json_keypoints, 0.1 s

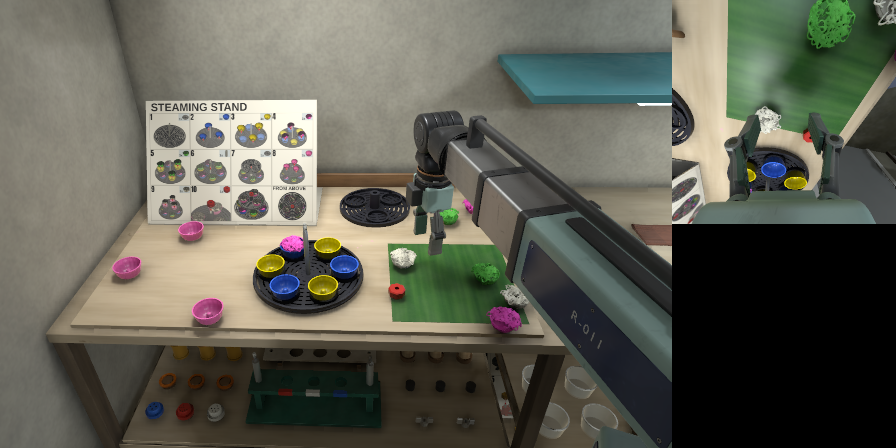R 436 -526 899, 1 0 -100, -62 79 -1, 62. Base. Camera 272 268 1456, 35 -76 -55, -91 -40 -3
{"arm": {"points": [435.6, -525.5, 1018.6, 461.6, -557.9, 898.8, 411.2, -493.4, 898.3]}, "base": [0.0, 0.0, 0.000]}

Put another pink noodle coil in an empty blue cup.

{"arm": {"points": [360.3, -499.5, 1013.5, 385.5, -532.5, 893.7, 336.6, -466.9, 893.3]}, "base": [0.0, 0.1, 0.000]}
